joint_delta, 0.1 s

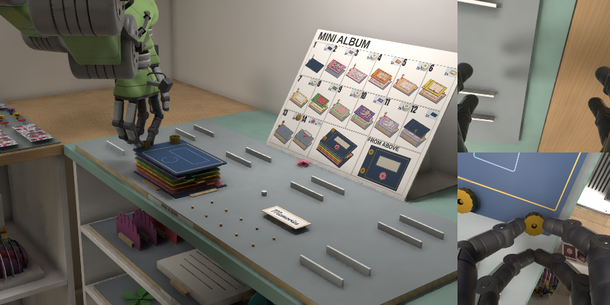R joints -54 8 39 52 137 123 -9, 361 191 880, 0 0 -100, -94 -34 0, 14, tips 18 -14 146, 18 16 146, -18 5 145, -18 -5 145. L joints 29 13 27 62 46 -129 -66, 503 435 888, 0 0 -100, -12 99 0, 122, tips 18 69 147, 18 -69 147, -18 -69 147, -18 69 147. Torso joints 788. Base. Camera -225 -936 1277, 55 77 -32, 81 -58 1

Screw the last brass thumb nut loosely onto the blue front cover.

R508523457526498505774486t500516493i500477489m500479488r500521488 L500500500500500500500499t500500500i500500500m500500500r500499500 B500500500
